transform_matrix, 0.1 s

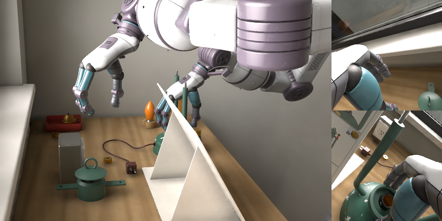R 505 -276 97, 1 -1 -100, 98 21 1, 78, tips 21 9 153, 34 107 155, 9 108 155. L 749 75 272, 0 0 -100, -76 -65 0, 61, tips 21 -17 153, 33 -99 155, 9 -99 154. Base. Camera 724 1145 598, -11 -95 -30, -99 11 3
right matrix: -0.214 0.977 0.009 0.505 0.977 0.214 -0.013 -0.276 -0.014 0.006 -1.000 0.097; gripper: 0.078; thumb: 0.021 0.009 0.153; index: 0.034 0.107 0.155; middle: 0.009 0.108 0.155
left matrix: 0.646 -0.763 -0.002 0.749 -0.763 -0.646 -0.001 0.075 0.000 0.002 -1.000 0.272; gripper: 0.061; thumb: 0.021 -0.017 0.153; index: 0.033 -0.099 0.155; middle: 0.009 -0.099 0.154
base: 0.000 0.000 0.000

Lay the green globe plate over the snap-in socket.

right matrix: -0.216 0.976 0.011 0.505 0.976 0.217 -0.012 -0.276 -0.014 0.009 -1.000 0.118; gripper: 0.080; thumb: 0.021 0.008 0.153; index: 0.034 0.108 0.155; middle: 0.009 0.109 0.155
left matrix: 0.646 -0.763 -0.001 0.749 -0.763 -0.646 -0.001 0.075 0.000 0.002 -1.000 0.272; gripper: 0.062; index: 0.033 -0.099 0.154
